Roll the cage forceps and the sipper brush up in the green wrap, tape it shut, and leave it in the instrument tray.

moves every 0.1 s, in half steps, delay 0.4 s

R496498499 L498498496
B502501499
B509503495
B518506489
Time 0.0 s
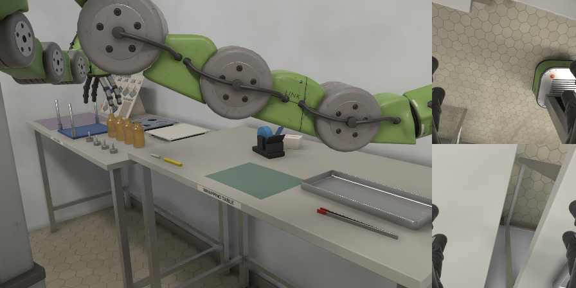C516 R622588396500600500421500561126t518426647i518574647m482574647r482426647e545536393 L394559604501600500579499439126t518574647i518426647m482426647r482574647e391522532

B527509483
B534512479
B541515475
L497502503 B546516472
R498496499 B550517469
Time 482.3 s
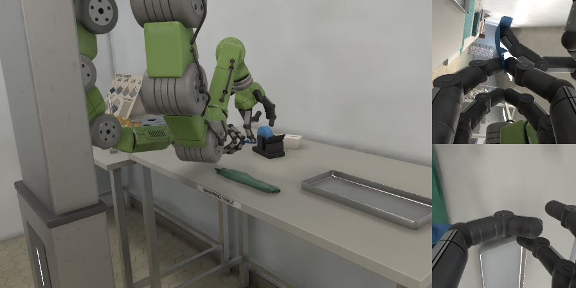C516 R533573539537588528571453553012t518521611i518549647m482521646r482439646e488562462 L512579524573491432504402518000t519506648i518493648m482495648r482507647e416565512

R502492501 L502502501528502484500
R503492500t500500501 L502504501525502484500
R501494498t500500501 L500504503525502484500
R501494498t500500502 L500504503526502483500
R503494500 L502504501528502484500
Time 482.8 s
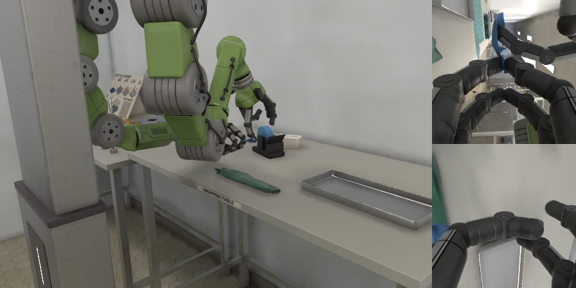C516 R533572539537589528571454554012t518521610i518549647m482521646r482439646e489562463 L513580525571496430491400497000t519506648i518493648m482495648r482507647e418565513

R503494500 L503506502528502484500
R503494500t500500498 L503506502527502485500
Rt500499499 L502504501519502489500
Rt500499499
Rt500500498
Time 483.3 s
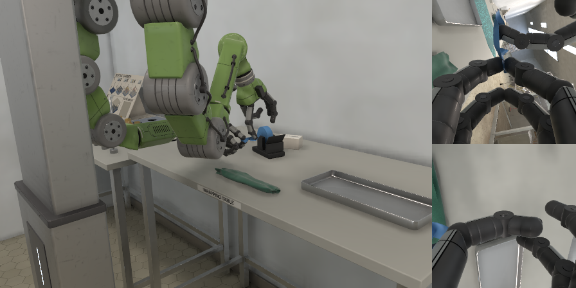C516 R534571540536589528571454554012t518521612i518549647m482521646r482439646e490561464 L513582525570502428477406474000t519506648i518493648m482495648r482507647e419565514

hold
hold
R498498499499500502500 L498500499502500497500
R498498499498500503500 L500502500509502492500
R497498498498500503500t500500501 L500504500514502488500
R497500498498500503500 L502504501516502487500
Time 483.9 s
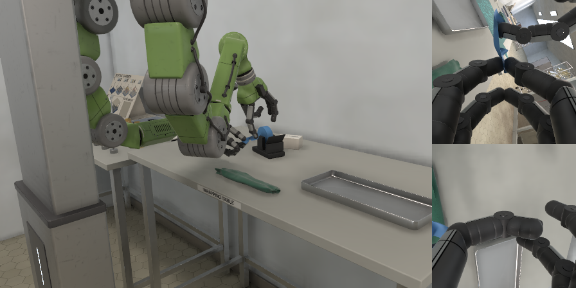C516 R534570540536589528571454554012t518521609i518549647m482521646r482439646e490561465 L514583526569507428469412463000t519506648i518493648m482495648r482507647e419565515

R495500496496500505500t500500502 L502504501517502485500
R497498495496500505500 L502504501521504483500
R498498496496500505500t500501502 L502506501522504482500
R497500498496500505500 L503506502523504480500
R497500498495500506500 L502506501525502479500
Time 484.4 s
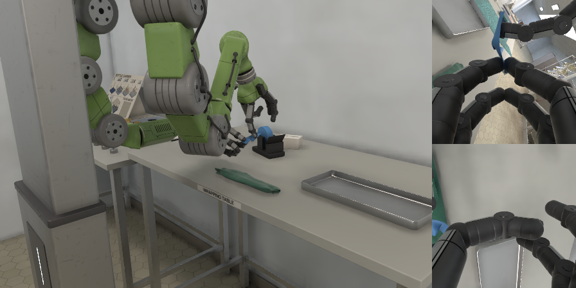C516 R534570540534590526572457555012t518521610i518549647m482521646r482439646e490560466 L514584526569507428463418456000t519506648i518493648m482495648r482507647e420566516

R495498496495500506500t500499499 L502504501525502479500
R495498496496500505500t500499500 L502506501523504480500
R497498495496500505500t500499499 L502506501525504481500
R498498496496500505500t500499499 L502506501525504481500
R497498498498500506500t500500498 L503504502522502482500
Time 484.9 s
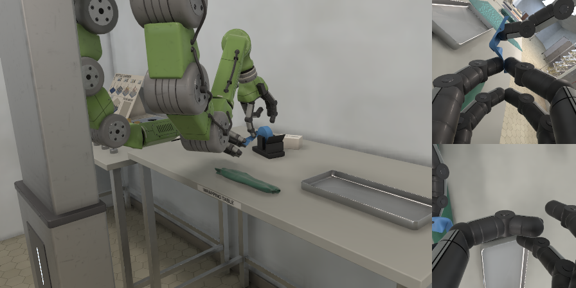C516 R533570540530593523573462556011t518522612i518549647m482521646r482439647e491558467 L515585527568510427449435443000t519506648i518493648m482495648r482507647e421566517

R497500498498500506500 L503504502519502482500
R498500496496500505500 L500504503518502484500
R498500496 L500504500516502487500
R498498496498500503500 L500502500513502490500
Rt500500501e501488498 L501502498511502493500e502502501
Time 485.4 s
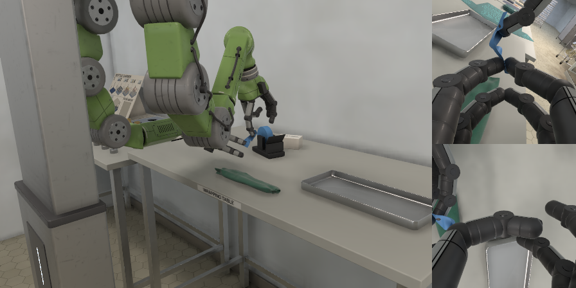C516 R533570539526595520575467558012t518521610i518549647m482521646r482439647e492556469 L515587528568513428438458434000t519506648i518493648m482495648r482507647e421566517

hold
Rt500500501
Rt500500502
L498498499
hold
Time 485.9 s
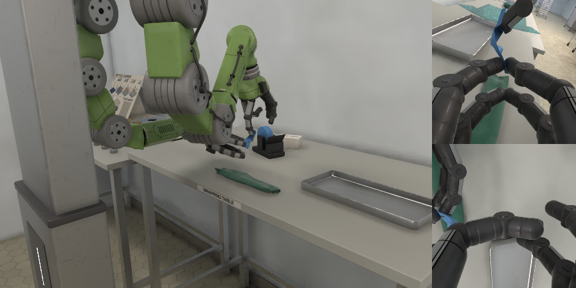C516 R532571539523596517576471558012t518521610i518549647m482521646r482439647e493554469 L516588529568515428433474431000t519506648i518493648m482495648r482507647e422567518

Rt500500498
Rt500499499
Rt500499499
Rt500500498
hold
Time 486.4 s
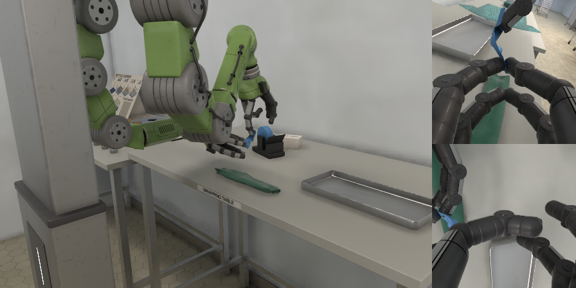C516 R532571539522596518576471558012t518521612i518549647m482521646r482439647e493553469 L516588529568515428433474431000t519506648i518493648m482495648r482507647e422567518

Lt500490495i500514494m500513493r500487494
Lt500490496i500513494m500512494r500488495
Rt500500501 Li500514494m500513494r500487494
hold
Lr500488495
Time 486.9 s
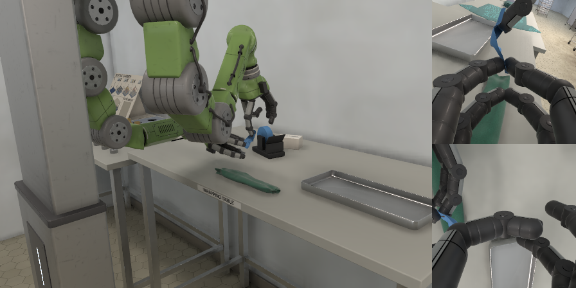C516 R532571539522596518576471558012t518521609i518549647m482521646r482439647e493553469 L516588529568515428433474431000t519506648i518493648m482495648r482507647e422567518

Rt500500501 Lt500489495i500515493m500514493r500486494
Lt500490495r500487494
Rt500501502
Lt500491496i500513494m500512494r500489495
hold
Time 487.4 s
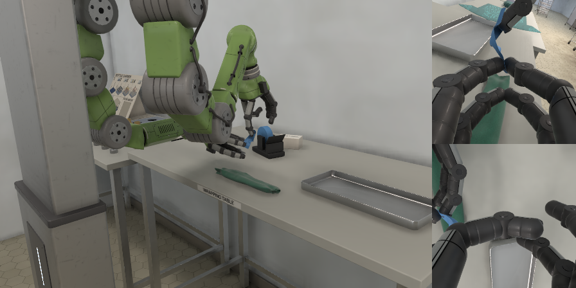C516 R532571539522596518576471558012t518521610i518549647m482521646r482439647e493553469 L516588529568515428433474431000t519506648i518493648m482495648r482506647e422567518

Rt500499499 Lt500489495i500515493m500514493r500487494
Rt500499499 Lt500491496i500513494m500512494r500489495
hold
Rt500500499
Rt500500498
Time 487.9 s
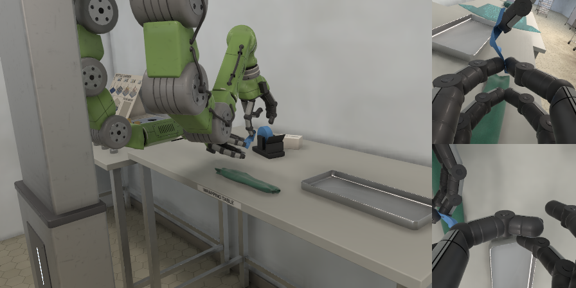C516 R532571539522596518576471558011t518522612i518549647m482521646r482439647e493553469 L516588529568515428433475431000t519506648i518493648m482495648r482506647e422567517

hold
hold
R494500495 L500502500509502492500
R491502493499500502500t500500501 L502504501518506484500
R489504491 L503504502523506480500
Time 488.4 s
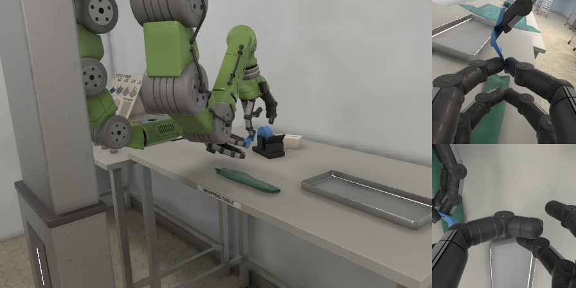C516 R532571539522596518576471558012t518521610i518549647m482521646r482439647e493553469 L516588529568515428433474431000t519506648i518493648m482495648r482506647e422567518

R491504493499500502500t500500501e496492492 L505504504523506480500t500490496i500514494m500513494r500488495e503502502
R491506493499500502500t500500501 L503506502525506479500t500491496
R489506491498500503500t500500502 L503504502525508479500
R489506491t500501502 L503504502523508480500t500490495r500487494
R489506491499500502500e496494492 L506502502523508480500r500488494e505502507
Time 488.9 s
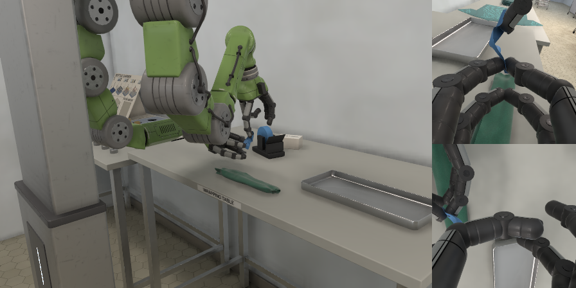C516 R531571538522596517576472558012t518521610i518549647m482521646r482439647e492553468 L516589530567517428428490431000t519506648i518493648m482495648r482506647e422567518

R492506491499500502500t500500499 L505502504523506480500t500491496r500489495
R492506491497500500500t500499499 L504500501525506479500t500489495i500516493m500514493r500487494
R490508490498500503500 L503500502522506479500t500490496i500513494m500512494r500489495
R489508491t500499499 L504500501520508480500
R492510491499500502500t500500498 L503500502520508480500i500514494m500513494r500488495
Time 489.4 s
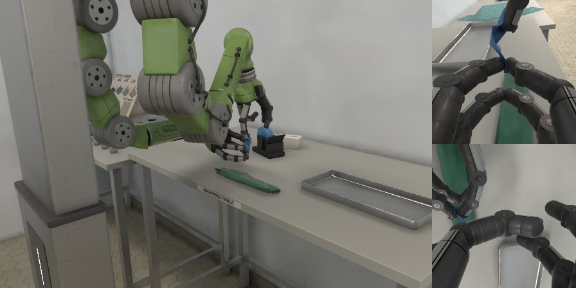C516 R528573536520597515577475559011t518522612i518549647m482521646r482439647e491553465 L518591531566520427425518437000t518506648i518493648m482495648r482506647e424568520

R492510491499500502500 L503502502522508482500i500513494r500489495
R492510491498500503500 L503500502520506480500
R491508493 L502500501520506480500
R492508491499500502500t500500501 L502500501522508479500
R492510491499500502500 L503500500522508479500i500514494
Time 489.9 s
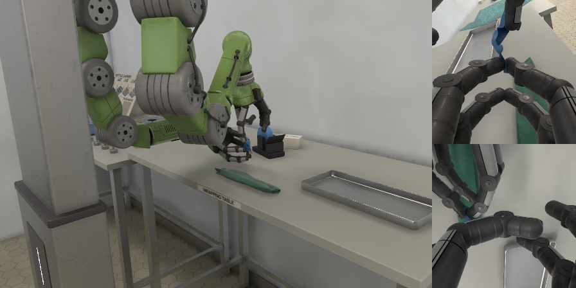C516 R526576534519597514577477559012t518521610i518549647m482521646r482439647e490553464 L519591532565521427427543447000t518506648i518493648m482495648r482506647e425568521

R492512491498500503500t500500501 L503500500520508480500
R491510493t500500501 L502500501519506482500t500490495i500515494r500488494
R494506495499500502500t500500502 L500500500514504488500t500491495i500514494r500489495
hold
Lt500489495i500515493m500514493r500487494
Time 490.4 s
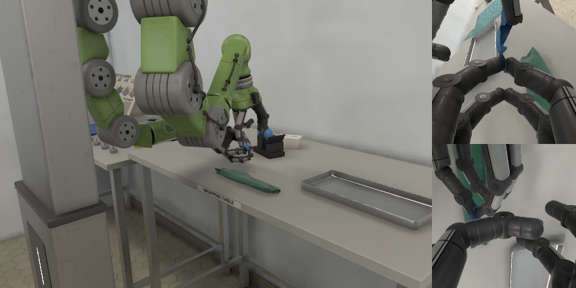C516 R524578533517598512578480560012t518522610i518549647m482521646r482439647e489554462 L520592532564523427433564462000t518506648i518493648m482495648r482506647e426568522

Rt500500498 Lt500490496i500513494m500512494r500489495
Rt500499499
Rt500499499 Lt500489496i500514494m500513494r500488495
Rt500500498 Lt500490495i500513494
hold
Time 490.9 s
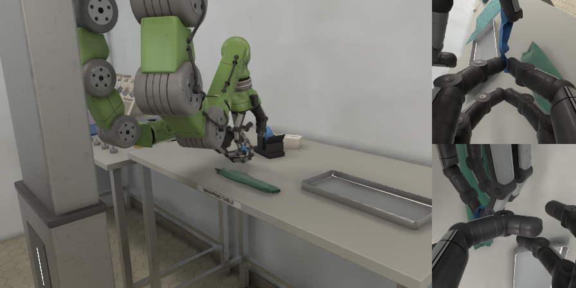C516 R523580532515598511578481560012t518521612i518549647m482521646r482439647e489554461 L520592533564525427437571469000t518507648i518493648m482495648r482506647e427568523

Lm500512494
Lt500490496
Rt500500501 Li500514494m500513494
Lm500512494
Lm500513494
Rt500500501 Li500514494m500512494
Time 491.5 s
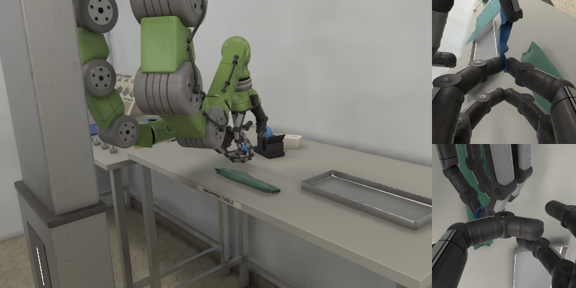C516 R523580532515598511578481560012t518521609i518549647m482521646r482439646e489554461 L520592533564525427437571469000t518507648i518493648m482495648r482506647e427568523

hold
Rt500501502
hold
hold
Rt500499499
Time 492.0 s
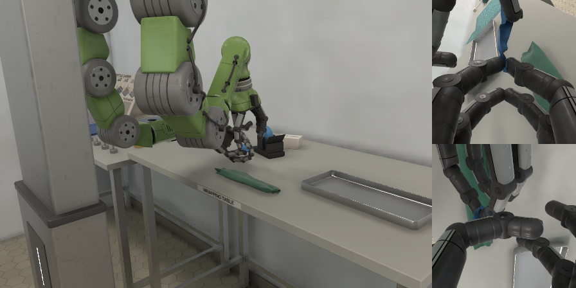C516 R523580532515598511578481560012t518521611i518549647m482521646r482439646e489554461 L520592533564525427437571469000t518506648i518493648m482495648r482506647e427568523

Rt500499499
hold
Rt500500499
Rt500500498m500497501r500509501 Lt500489495i500516493m500514493r500486494
Lt500490495i500514494m500512494r500488495
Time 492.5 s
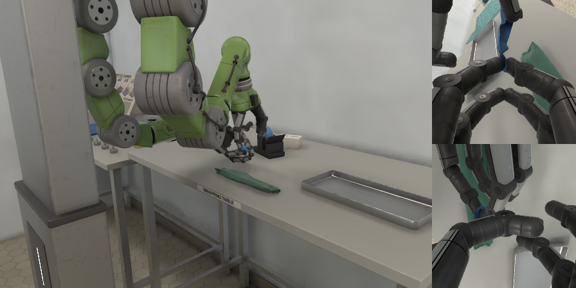C516 R523580532515598511578481560012t518522612i518549647m482521646r482439646e489554461 L520592533564525427437571469000t518506648i518493648m482495648r482506647e427568523

Rm500497501r500509501 Lt500489495i500516493m500514493r500487494
Rm500497501r500509501 Lt500490495i500513494m500512494r500489495
Rt500500501m500496501r500508501 Li500514494m500513494r500488494
Rm500495500r500508501 Lm500512494r500489495
Rt500500501m500494499r500507500
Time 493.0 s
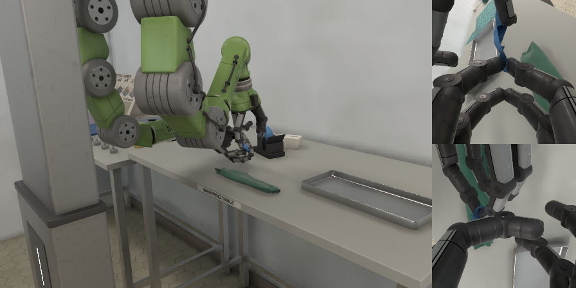C516 R523580532515598511578481560012t518521609i518549647m482519647r482446647e489554461 L520592533564525427437571469000t518507648i518493648m482495648r482506647e427568523

Rt500500502m500494499r500507501 Lt501489495m500513494r500488494
Rm500494499r500506501 Lr500489495
Rt500501502m500496499r500506501 Lm500512494
Rt500501500r500507500
Rt500500499r500507500
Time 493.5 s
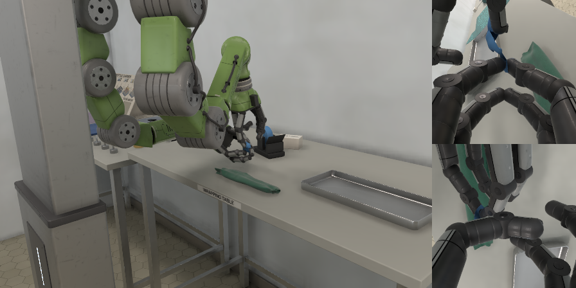C516 R523580532515598511578481560012t518521610i518549647m482513648r482457648e489554461 L520592533564525427437571469000t518507648i518493648m482495648r482506647e427568523

Rt500499500r500507500
Rt500499500r500506500
Rt500499499r500506500
Rr500506500
Rt500500498r500506500
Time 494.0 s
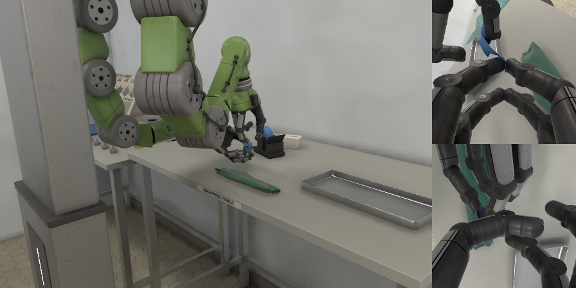C516 R523580532515598511578481560011t518522612i518549647m482508647r482466649e489554461 L520592533564525427437571469000t518507648i518493648m482495647r482506647e427568523

Rr500506500
Rr500506499 Lm500513494r500488495
Rr500507499
Rt500500501r500507499
Rr500506499
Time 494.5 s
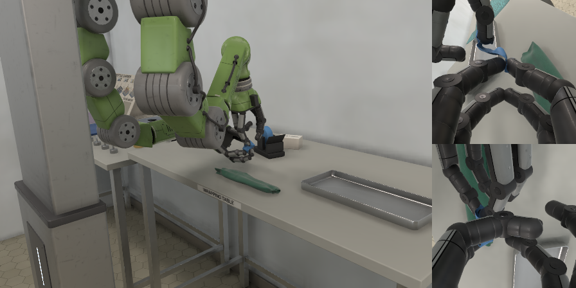C516 R523580532515598511578481560012t518521610i518549647m482508647r482475649e489554461 L520592533564525427437571469000t518507648i518493648m482495647r482506647e427568523

Rt500500502r500506499
Rt500501502r500506499
Rr500506499
Rr500506499
Rt500499499r500506499
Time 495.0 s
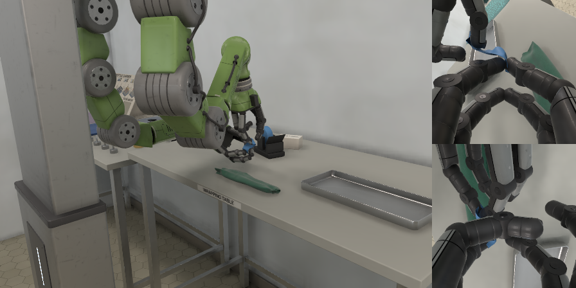C516 R523580532515598511578481560012t518521610i518549647m482508647r482483648e489554461 L520592533564525427437571469000t518507648i518493648m482495647r482507647e427568523

hold
R498500496 L498500499498500503500
R497500495t500500499 L500502497495498506500
R492500494499500502500t500500498 L498504496492498507500t500488495i500515493m500515493r500486494
R491500493 L497506498491496508500t500490496i500513495m500512495r500488495
R490502490 L496506499491496511500
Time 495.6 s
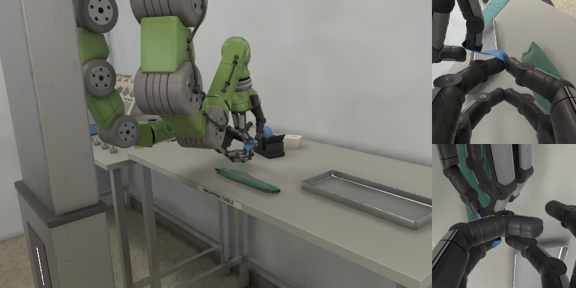C516 R523580532515598511578481560012t518521611i518549647m482508647r482489648e489554461 L520592533564525427437571468000t518507648i518493648m482495647r482507647e427568523

R490504490499500502500r500502499 L497506498490496513500
R490506490t500500501 L497504495487496513500i500513494
R490506490499500502500 L497506495487496513500
R490504490499500502500 L497506498489496514500
R490502490t500501501e496492489 L497506498490496513500e502502501
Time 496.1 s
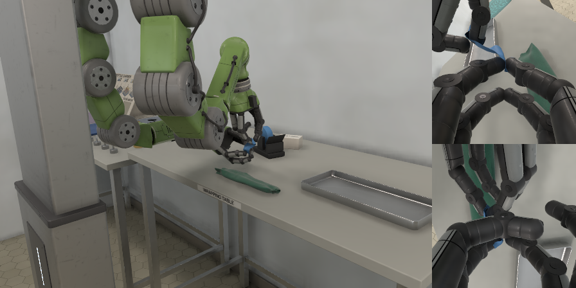C516 R522580531515598511578482560012t518521609i518549647m482508647r482491647e488554460 L520593533564524427433564462000t518507648i518493648m482495648r482506647e427568523

R492502491500500503500t500501502 L497504498491496511500
R493502492 L497502498494496508500
R495500496t500500502 L498500499496498505500
R497500498 L500500497
Rt500499499
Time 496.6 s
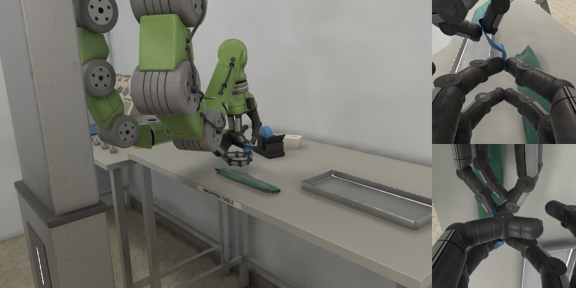C516 R519582528513599509578484560012t518522611i518549647m482508647r482492647e487554457 L519595532564524427427550453000t518507648i518493648m482495648r482506647e426568522

Rt500499499
hold
Rt500500498 L497500498495498503500
L497502498487496507500
L495502496483496509500
L497502495483496509500
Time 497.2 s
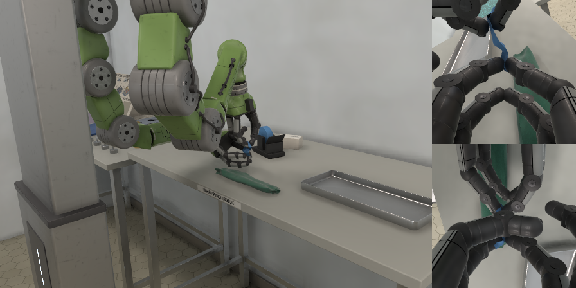C516 R519582528512599510578484560012t518521612i518549647m482508647r482492647e487554457 L519596532564525427426547451000t518507648i518493648m482495648r482506647e426568522

Rt500500501 L497502495484496510500
L497504495484496510500
Rt500500502 L497502495483496509500
L497504495483496509500
Rt500501502 L498502496488496506500
